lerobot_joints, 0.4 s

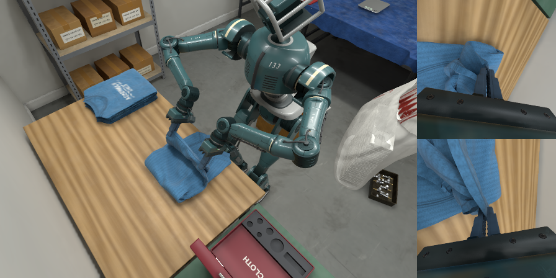R joints 83 39 -95 113 -134 75 -9, 525 -130 938, 59 0 -81, 81 -1 59, 5. L joints 88 32 -100 109 -133 75 -4, 528 94 937, 59 0 -80, 80 1 59, 4. Torso joints 398. Base. Camera 880 540 1871, -40 -46 -80, -76 65 0
{"right_j1.pos": 83.2, "right_j2.pos": 39.4, "right_j3.pos": -94.7, "right_j4.pos": 112.6, "right_j5.pos": -134.2, "right_j6.pos": 75.4, "right_j7.pos": -8.6, "right_grip.pos": 5, "left_j1.pos": 87.7, "left_j2.pos": 32.3, "left_j3.pos": -100.0, "left_j4.pos": 109.5, "left_j5.pos": -132.6, "left_j6.pos": 74.7, "left_j7.pos": -3.5, "left_grip.pos": 4, "t1.pos": 397.7, "forward.pos": 0.0, "left.pos": 0.0, "turn_left.pos": 0.0}

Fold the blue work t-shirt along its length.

{"right_j1.pos": 86.9, "right_j2.pos": 34.6, "right_j3.pos": -92.8, "right_j4.pos": 98.0, "right_j5.pos": -119.8, "right_j6.pos": 73.6, "right_j7.pos": -20.6, "right_grip.pos": 6, "left_j1.pos": 89.7, "left_j2.pos": 28.7, "left_j3.pos": -96.6, "left_j4.pos": 94.8, "left_j5.pos": -118.5, "left_j6.pos": 72.2, "left_j7.pos": -17.3, "left_grip.pos": 6, "t1.pos": 396.6, "forward.pos": 0.0, "left.pos": 0.0, "turn_left.pos": 0.0}
